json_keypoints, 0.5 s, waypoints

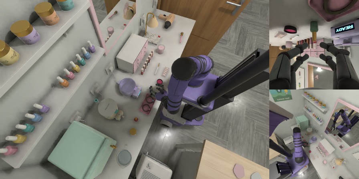R 292 181 105, 66 -56 -50, 65 76 0, 30, tips 18 -23 147, 18 23 147, -18 23 147, -18 -23 147. Camera 239 618 1004, 19 -36 -91, -90 -44 -1
{"arm": {"points": [212.7, 248.2, 164.5, 276.0, 162.2, 104.5, 308.3, 200.2, 104.7], "thumb": [18.4, -23.2, 146.8], "index": [18.4, 22.6, 146.9], "middle": [-18.4, 22.6, 146.9], "ring": [-18.4, -23.3, 146.8]}}

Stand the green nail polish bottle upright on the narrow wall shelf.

{"arm": {"points": [231.7, 234.5, 115.7, 302.5, 142.4, 76.6, 334.5, 180.4, 76.8], "thumb": [18.4, -23.0, 147.4], "index": [18.4, 22.9, 147.0], "middle": [-18.4, 22.9, 147.0], "ring": [-18.4, -22.8, 147.0]}}
